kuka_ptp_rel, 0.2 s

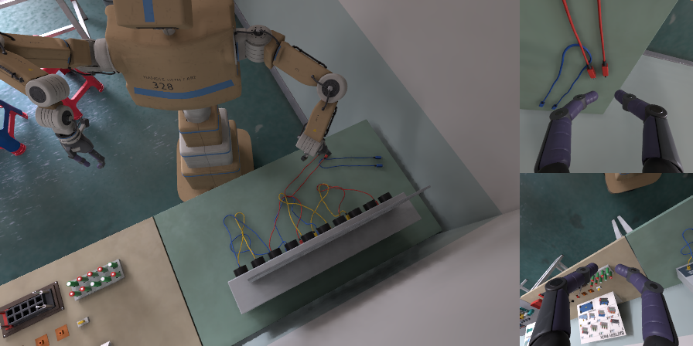R joints -28 141 49 123 -67 28 90, 362 -304 1167, 20 -4 -98, 26 97 1, 25, tips 0 -21 146, 0 21 147. L joints 92 54 -132 94 -78 -9 169, 245 545 877, -30 41 -86, -80 -60 0, 24, tips 0 21 146, 0 -20 147. Torso joints 576. Base. Camera 803 200 2144, -34 4 -94, 10 99 1

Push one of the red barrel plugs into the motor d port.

R: GRIP(24.5)
L: PTP_REL {A1 -2.63, A2 -0.87, A3 0.19, A4 -3.07, A5 2.06, A6 0.39, A7 -0.28}
L: GRIP(24.4)
